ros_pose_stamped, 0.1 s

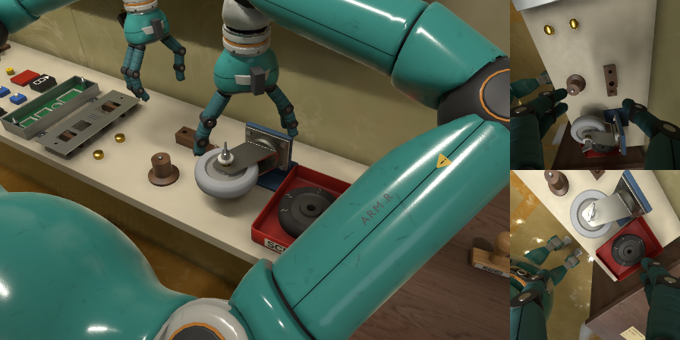R 394 -68 234, 1 2 -100, 81 -59 0, 126, tips 0 -75 145, 12 74 147, -12 74 147. L 503 205 181, -3 -14 -99, 98 -21 0, 79, tips 0 49 145, 12 -48 147, -12 -48 147. Base. Camera -20 -330 624, 63 37 -69, 52 -86 1
right_pose: {position: {x: 0.3940, y: -0.0683, z: 0.2336}, orientation: {x: -0.891, y: -0.454, z: -0.007, w: 0.005}}
right_gripper: {position: 0.1261}
right_thumb: {thumb_x: 0.0000, thumb_y: -0.0747, thumb_z: 0.1454}
right_index: {index_x: 0.0115, index_y: 0.0737, index_z: 0.1466}
right_middle: {middle_x: -0.0115, middle_y: 0.0741, middle_z: 0.1467}
left_pose: {position: {x: 0.5029, y: 0.2047, z: 0.1807}, orientation: {x: 0.776, y: 0.627, z: -0.056, w: 0.044}}
left_gripper: {position: 0.0791}
left_thumb: {thumb_x: 0.0000, thumb_y: 0.0486, thumb_z: 0.1454}
left_index: {index_x: 0.0115, index_y: -0.0475, index_z: 0.1468}
left_middle: {middle_x: -0.0115, middle_y: -0.0477, middle_z: 0.1468}
base: {forward: 0.0000, left: 0.0000, turn_left: 0.000}

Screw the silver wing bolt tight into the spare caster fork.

finished: true
